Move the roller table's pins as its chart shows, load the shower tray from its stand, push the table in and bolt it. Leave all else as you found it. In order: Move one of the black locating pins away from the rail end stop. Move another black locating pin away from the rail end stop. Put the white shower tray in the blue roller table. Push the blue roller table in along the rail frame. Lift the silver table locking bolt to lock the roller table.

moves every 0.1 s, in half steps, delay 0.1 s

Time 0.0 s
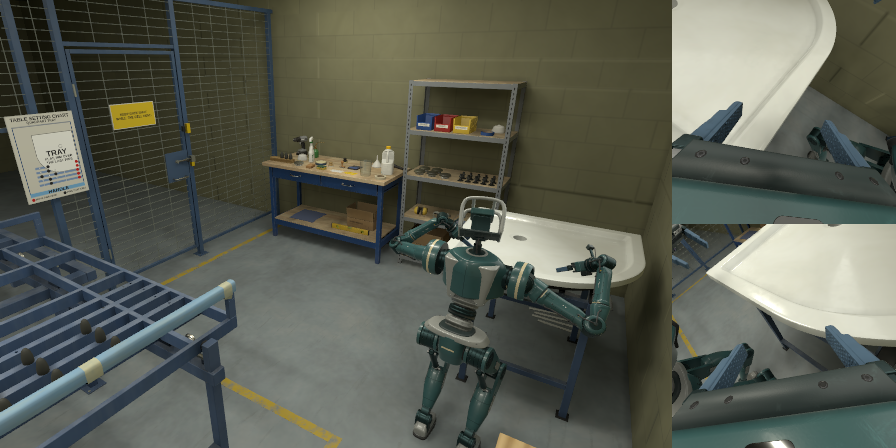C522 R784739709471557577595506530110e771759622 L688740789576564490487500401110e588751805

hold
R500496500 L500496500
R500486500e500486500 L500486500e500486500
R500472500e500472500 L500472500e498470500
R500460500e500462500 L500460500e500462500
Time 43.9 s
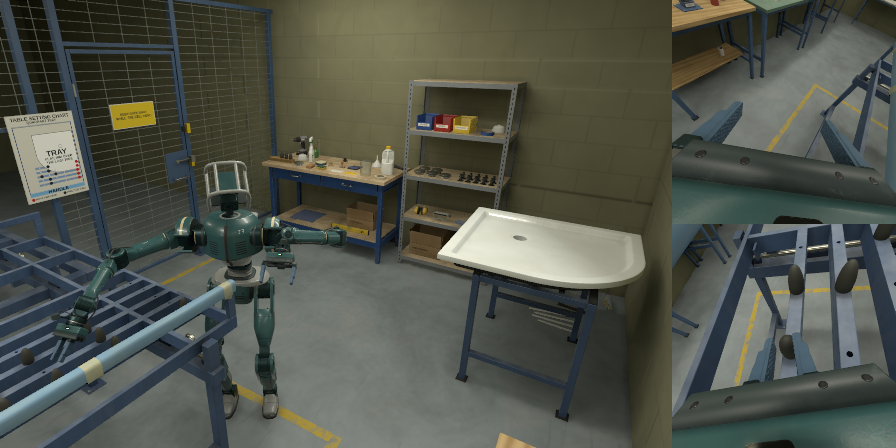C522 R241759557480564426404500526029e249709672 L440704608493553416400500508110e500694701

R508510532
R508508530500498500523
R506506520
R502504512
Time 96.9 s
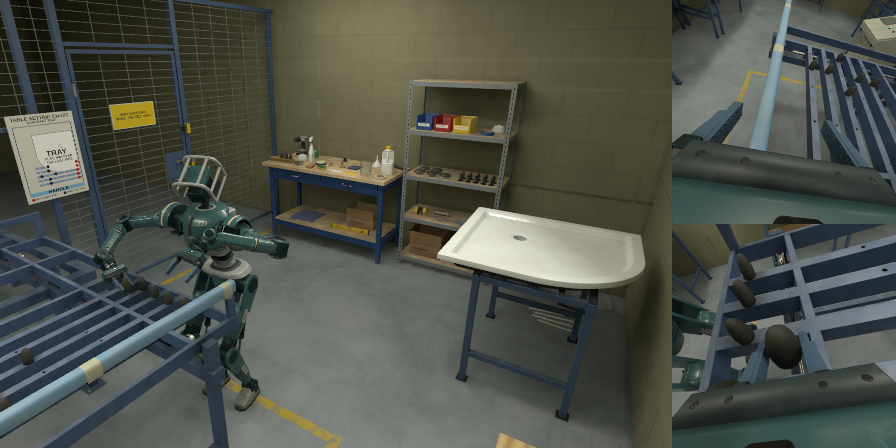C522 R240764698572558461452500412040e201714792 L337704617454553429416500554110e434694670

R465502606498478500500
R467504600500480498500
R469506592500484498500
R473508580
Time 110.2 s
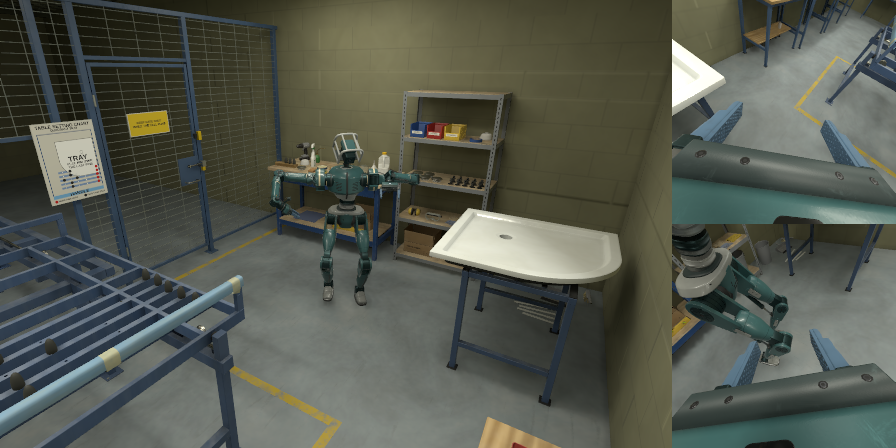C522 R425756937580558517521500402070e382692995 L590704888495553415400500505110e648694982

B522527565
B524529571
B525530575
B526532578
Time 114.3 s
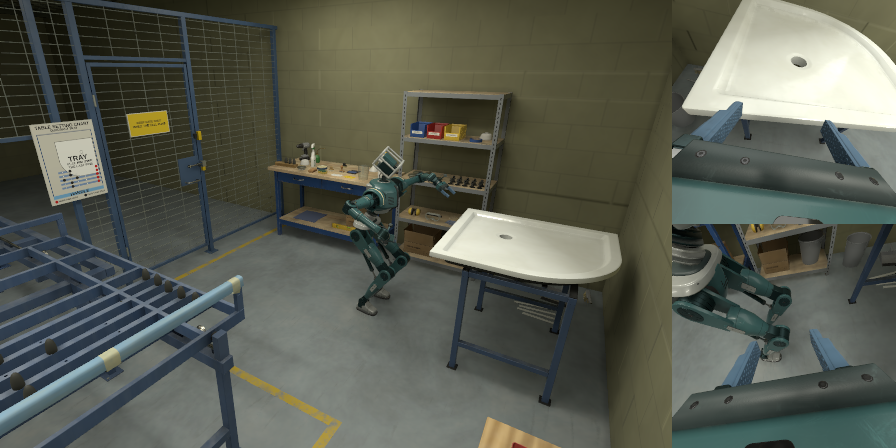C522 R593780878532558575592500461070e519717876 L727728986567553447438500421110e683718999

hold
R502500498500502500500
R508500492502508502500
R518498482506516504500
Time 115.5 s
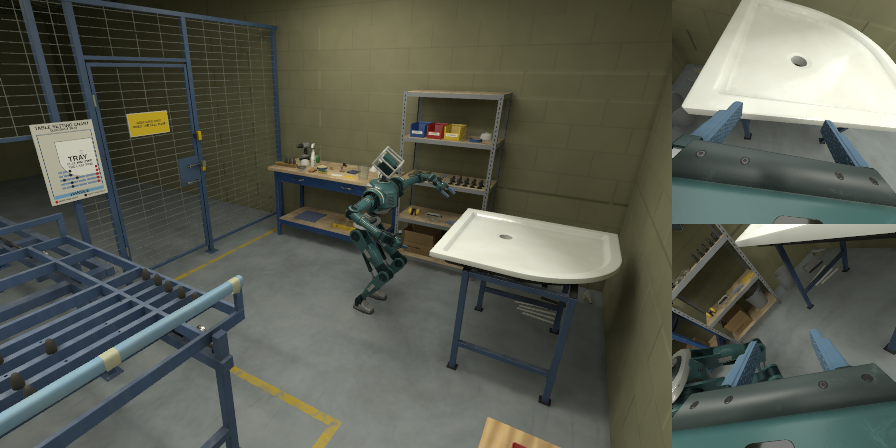C522 R615774852571544555542537417070e525725872 L727728986567553447438500421110e683718999

R563448389556566507500
R557442389558562505500e532510484
R549436390558558501500e534498482
R543432396554552497500
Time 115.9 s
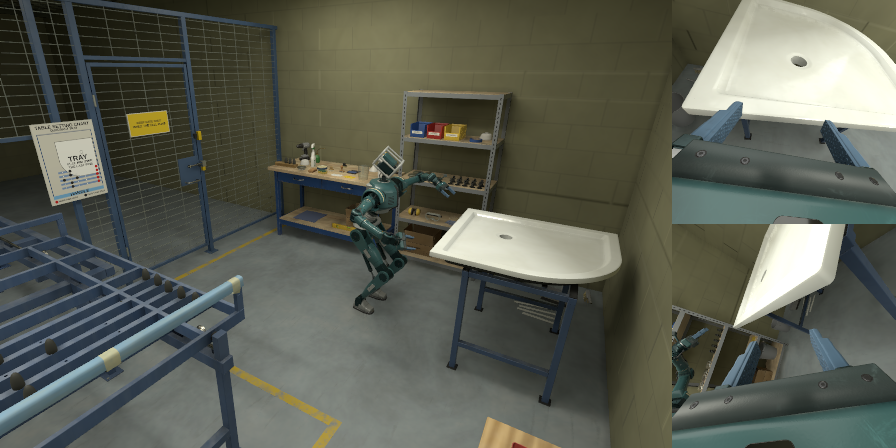C522 R628762828590529532501572431070e532729869 L727728986567553447438500421110e683718999

R533432404552546495500e530492486
R523432414548540490500e528476488 Le498500500
R517434424540534488500e522476490
R511446438532528490500e516486494
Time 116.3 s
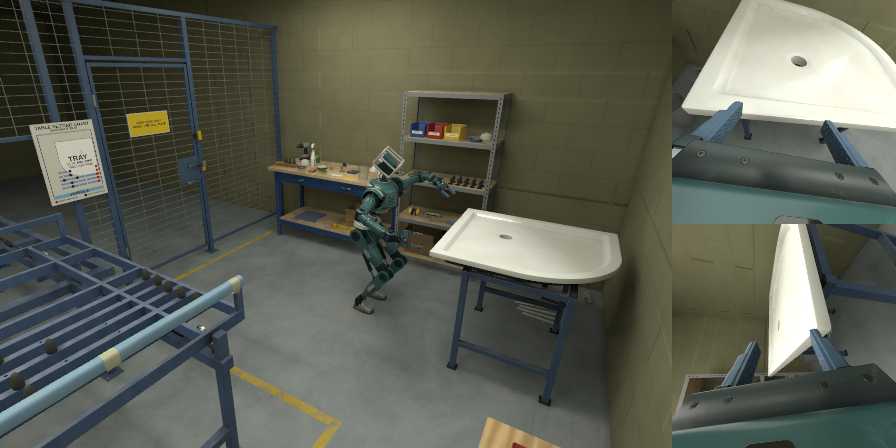C522 R635749811598518512488591461070e539726866 L727728986567553448438500421110e683718999

R506460456526520492500e510492496
R502470472516512494500e506494498
R500484486508506498500e502496498
Re498498500
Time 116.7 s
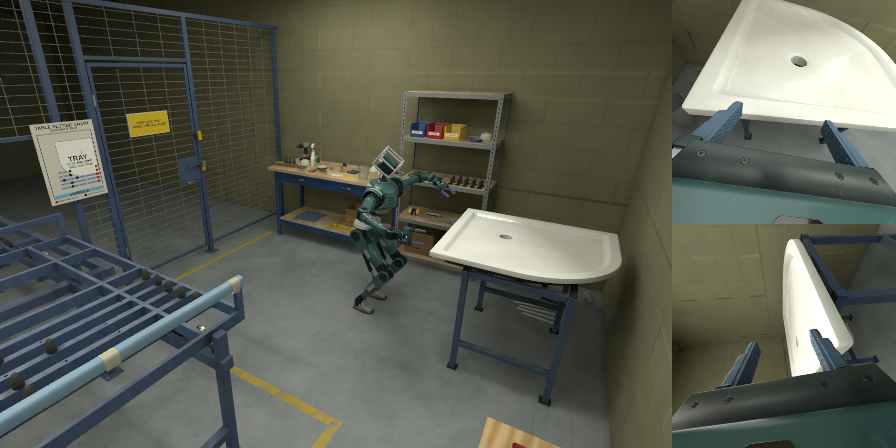C522 R636740800599511500489598481070e543724865 L727728986567553447438500421110e683718999

hold
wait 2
L502502500500500502500
L504510502502500506500
L508518504502500510500
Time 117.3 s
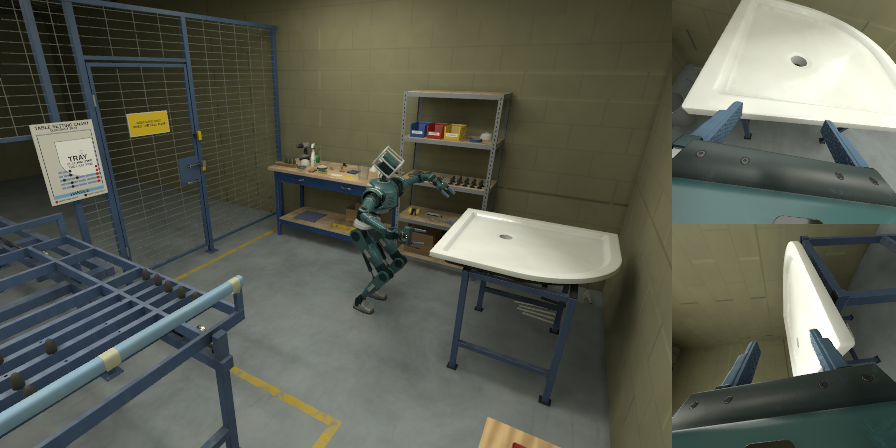C522 R636739800599511499489598483070e543724865 L728728986566553448438499421110e683718999

L512528506504500516500
L512536508504502524500
L514542510504502528500
L514546512502502532500
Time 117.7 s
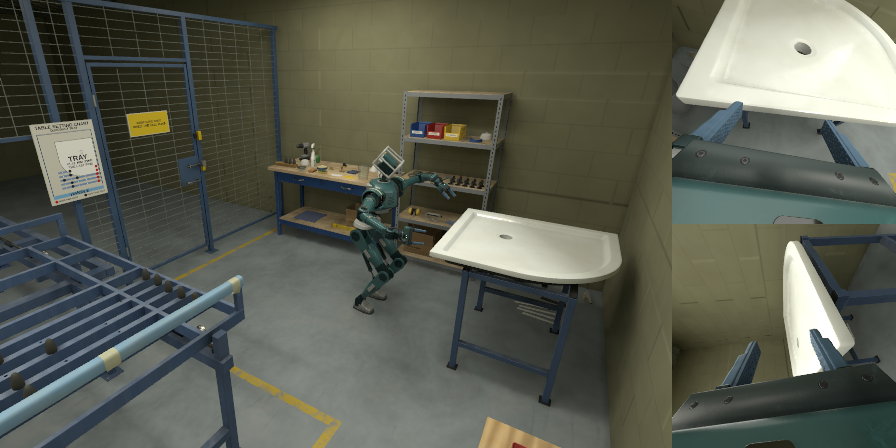C522 R636739800599511499489598483070e543724865 L730734987559562449438494422110e684719999

L514550514500504538500
L514548514498504542500
L514544514492504544500
L516536512488502542500e498498500
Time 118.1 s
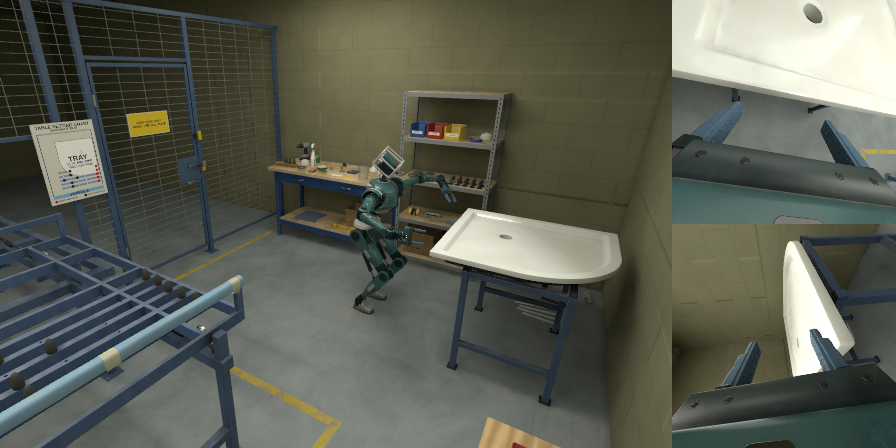C522 R636739800599511499489598483070e543724865 L733745990538576447441476423110e684720999

L520528514482500542500e498498502
L524518514476498542500e500504500
L530512516470496540500e500508500
L540502518466492534500e500506500
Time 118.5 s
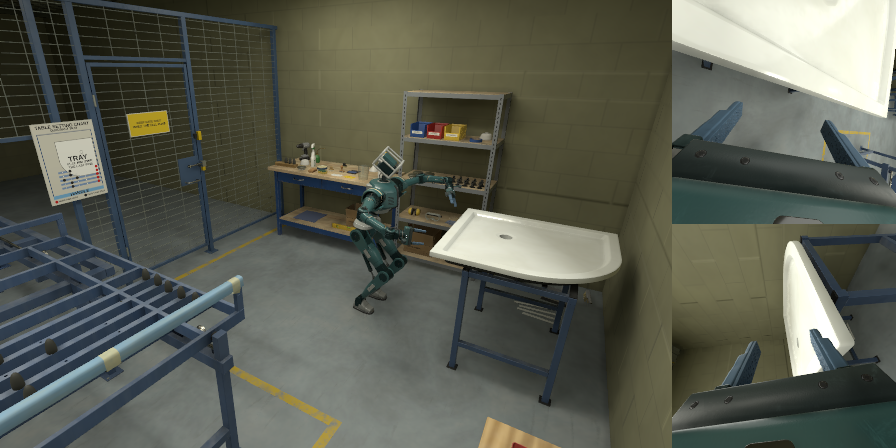C522 R636739800599511499489598483070e543724865 L737751993513576437453449429110e684721999

L550492525464488528500e500506500
L560486531462484522500e498502500
L568482537460480518500e500504500
L574476543462478512500e500506500
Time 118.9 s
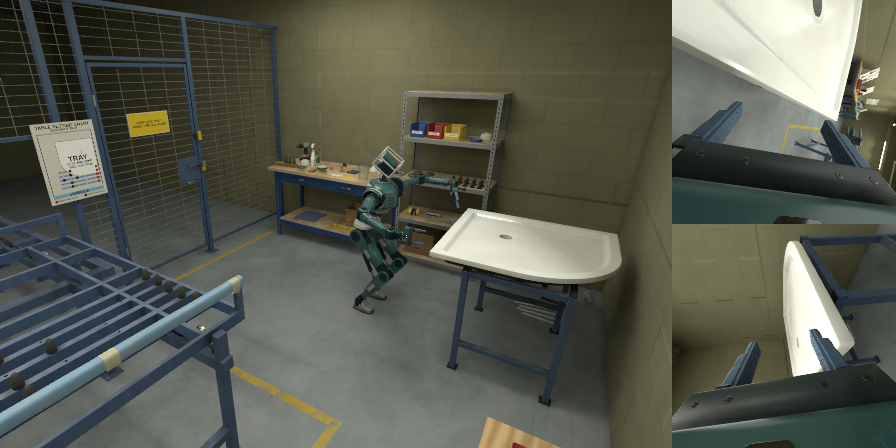C522 R636739800599511499489598483070e543724865 L747751998504558419472422443110e684722999

L577476553464476508500e498506500
L577474559466472504500e500504500
L573476563470472500500e498506502
L567478565474472498500e496504500
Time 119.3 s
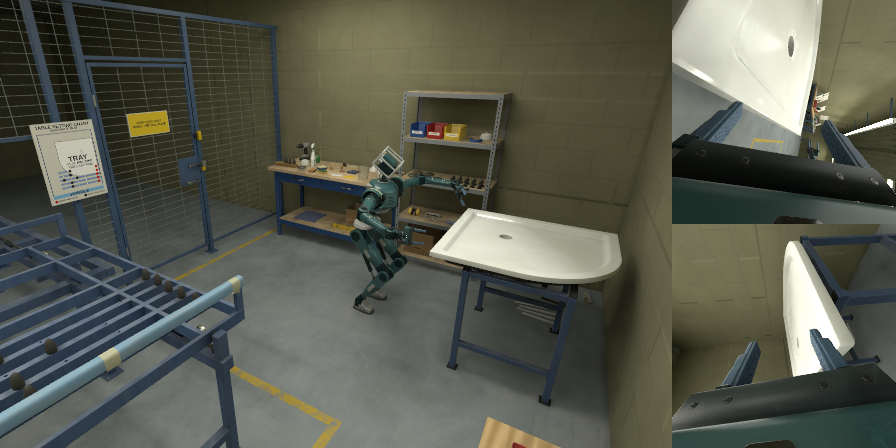C522 R636739800599511499489598483070e543724865 L762746999515537408485409461110e684723999

L561480563478474496500e500502500
L551482559482476496500e500502500
L541486550486480496500e500502500
L532488540488484496500e500502500
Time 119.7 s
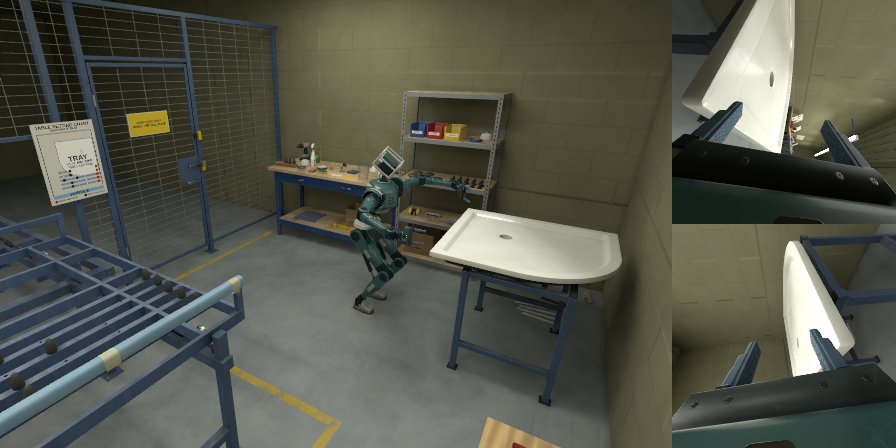C522 R636739800599511499489598483070e543724865 L776741999534519408489403476110e684723999

L522492528492490496500
L510496516496494498500
L504498506
hold
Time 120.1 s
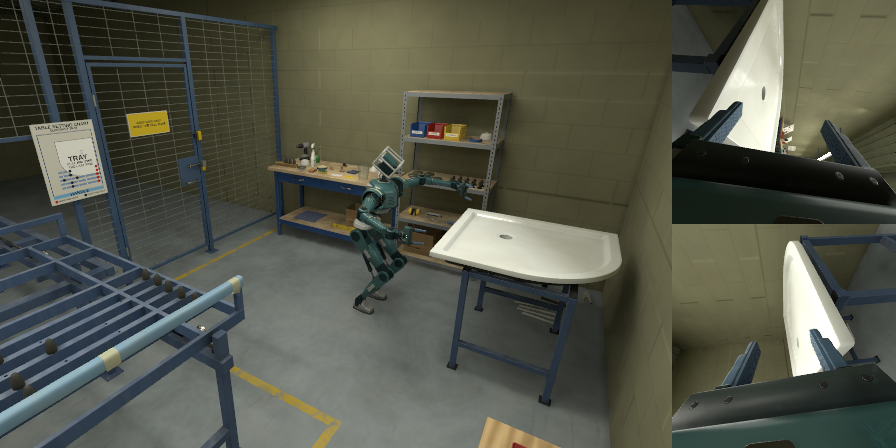C522 R636739800599511499489598483070e543724865 L782739999543511411488402482110e684724999

hold
hold
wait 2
B505500500
B513500500
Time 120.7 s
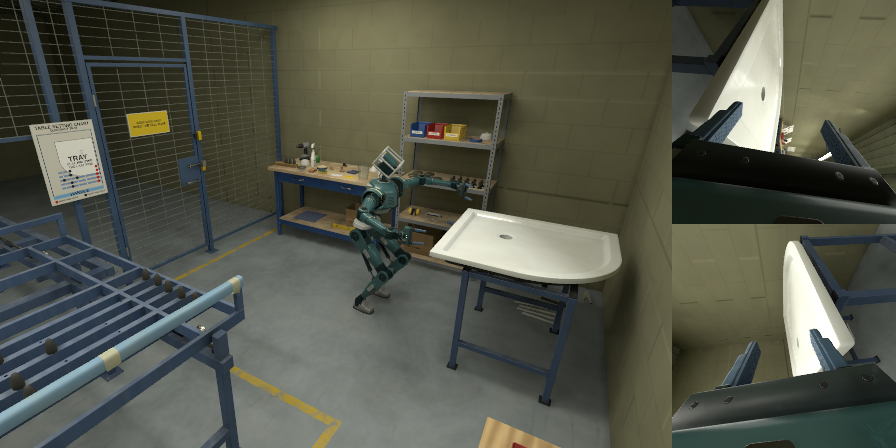C522 R636739800599511499489598483070e543724865 L782739999544511411489402483110e684724999

L502502498 B523501501
R504502498 B531501501
B539501501
B546501501
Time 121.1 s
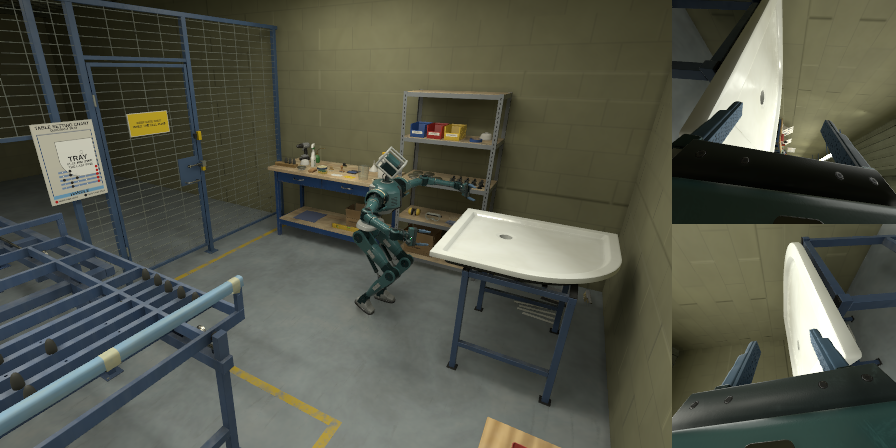C522 R644739795599511499489598483070e551724860 L790739999544511411489402483110e691724999

B553502502
B558502502
B563502502
B566502502
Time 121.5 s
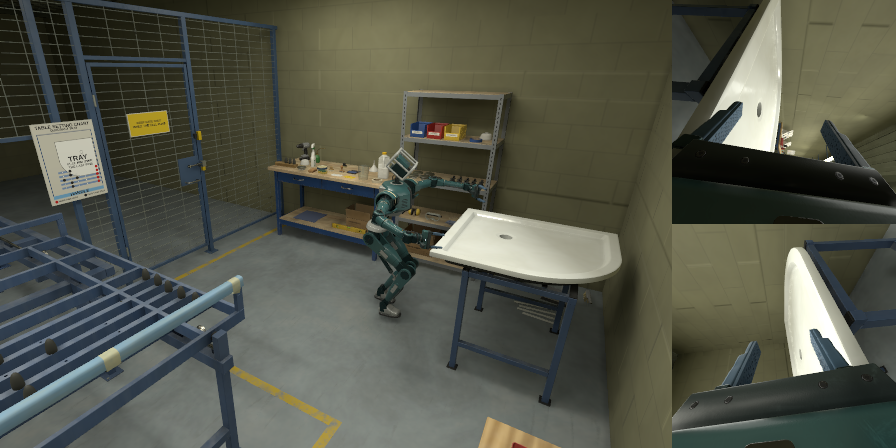C522 R665739784599511499489598483070e571724848 L809739999545511411489402482110e710724999

B568502502
B569502502
B569502502
B567502502
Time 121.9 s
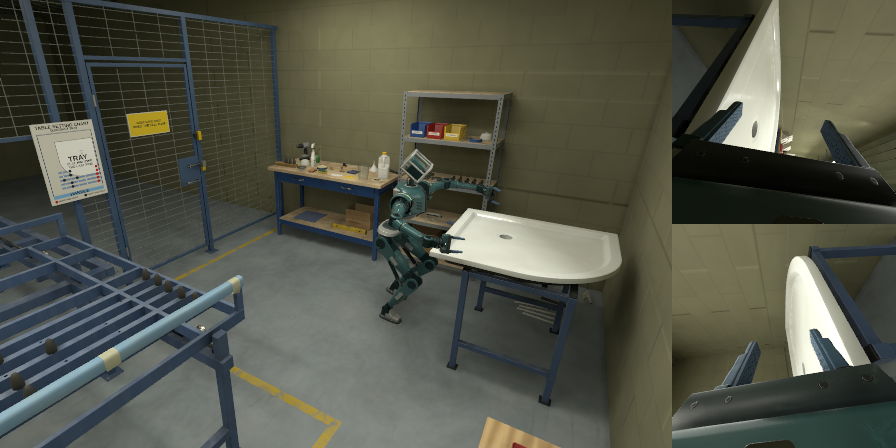C522 R692739770599511500489598483070e597724833 L835739999545511411489402482110e735724999

B565502502
B561502502
B557502502
B552502502
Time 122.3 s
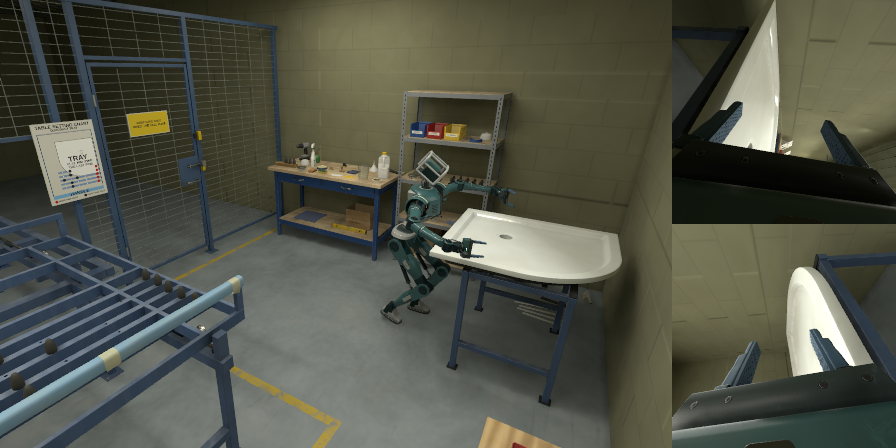C522 R718739756599512501489598482070e623724819 L859739988546511412489402482110e759724999

B545502501
B538501501
B530501501
B521501501
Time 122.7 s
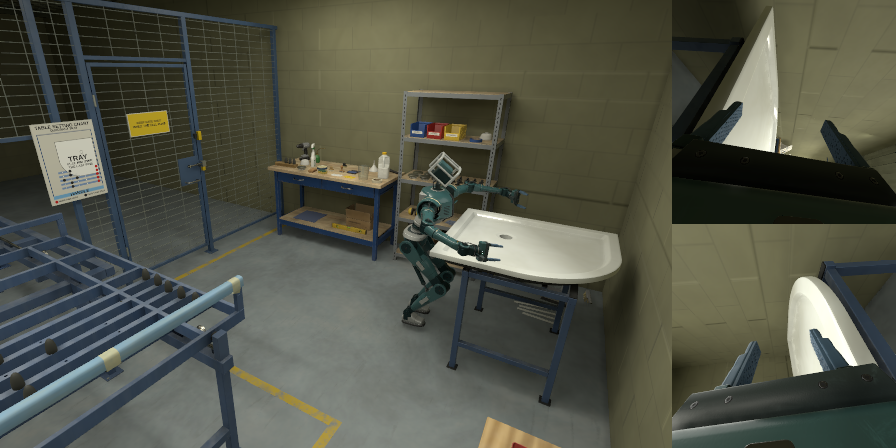C522 R737739746599512501489598482070e641724809 L877739979546511412489402482110e777724999

B512500500
hold
hold
hold
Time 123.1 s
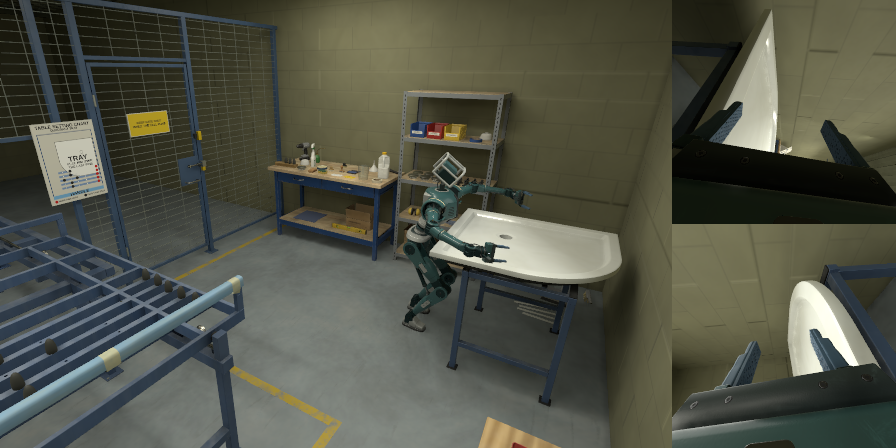C522 R742739743599512501489598482070e647724805 L882739976546511412489402482110e782724999

hold
hold
hold
R502510500500500500504 L500510498
